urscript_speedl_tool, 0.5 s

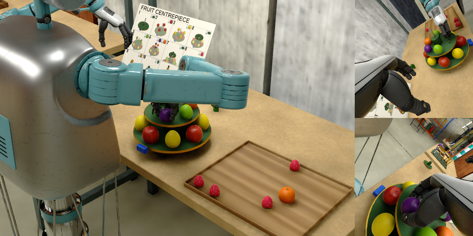R -55 889 1534, 0 100 0, -75 0 66, 38, tips 15 18 124, 21 71 125, 4 72 125. L -237 755 1811, 1 100 0, -98 1 20, 70, tips 15 -4 125, 21 -89 125, 4 -90 126. Base. Camera 1897, -1 51 86, 100 2 0

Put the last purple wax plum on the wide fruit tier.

speedl(in_tool([0.000, 0.000, 0.000, 0.00, 0.00, 0.00]), a=5) # right
rq_move(105) # right
set_thumb([0.000, -0.022, 0.000]) # right
set_index([0.000, 0.025, 0.000]) # right
set_middle([0.000, 0.023, 0.000]) # right
speedl(in_tool([0.000, 0.000, 0.000, 0.00, 0.00, 0.00]), a=5) # left
rq_move(68) # left
set_thumb([0.000, 0.000, 0.000]) # left
set_index([0.000, 0.000, 0.000]) # left
set_middle([0.000, 0.000, 0.000]) # left
set_base([0.000, 0.000, 0.000])
